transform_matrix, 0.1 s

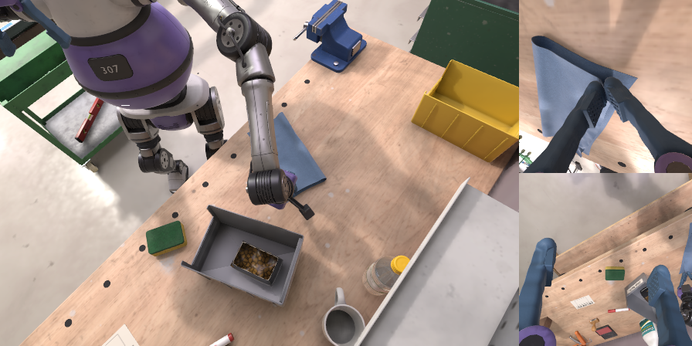R 375 31 421, 0 0 -100, 0 100 0, 100. L 569 492 34, -34 23 -91, 76 -50 -41, 1. Camera 896 475 783, -46 -7 -89, 6 99 -11
right matrix: -1.000 0.000 0.000 0.375 0.000 1.000 0.001 0.031 0.000 0.001 -1.000 0.421; gripper: 0.100
left matrix: 0.553 0.762 -0.338 0.569 0.833 -0.505 0.226 0.492 0.001 -0.406 -0.914 0.034; gripper: 0.001

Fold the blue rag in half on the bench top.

left matrix: 0.552 0.762 -0.337 0.571 0.834 -0.504 0.226 0.489 0.002 -0.406 -0.914 0.029; gripper: 0.000
